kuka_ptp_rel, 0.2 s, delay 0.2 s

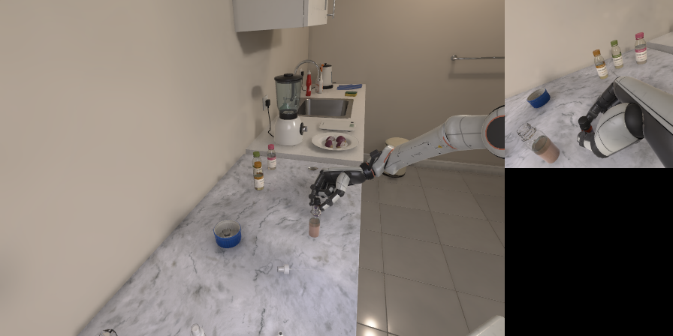R joints 17 32 98 49 80 -81, 654 89 49, -26 77 -59, 95 33 0, 7, tips 21 47 177, 22 87 178, 10 63 90, -14 59 80, -31 59 73. Torso joints 453. Camera 72 555 612, 81 -32 -49, -40 -92 -7

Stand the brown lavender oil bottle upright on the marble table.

PTP_REL {A1 -3.87, A2 2.72, A3 -6.40, A4 -3.98, A5 4.13, A6 1.34}
GRIP(0.0)
